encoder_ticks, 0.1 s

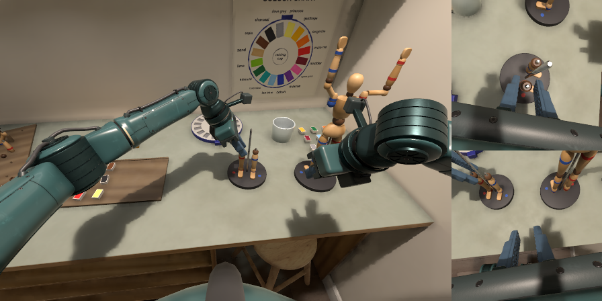R joints 64 59 -56 138 62 -93 59, 408 -198 184, 49 8 -87, 18 -98 0, 24. L joints 74 9 -70 59 88 -73 -43, 573 -50 109, 2 -50 -86, -100 -4 0, 24. Torso joints 368. Base. Head 0 41. Camera 113 0 504, 75 0 -66, 0 -100 0
2771,2723,1412,3616,2756,992,2725,24,2891,2149,1247,2721,3050,1212,1556,24,368,0,0,2048,2047,2517

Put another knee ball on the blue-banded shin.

2771,2722,1412,3615,2755,992,2725,24,2891,2148,1247,2721,3050,1212,1556,32,368,0,0,2048,2047,2517
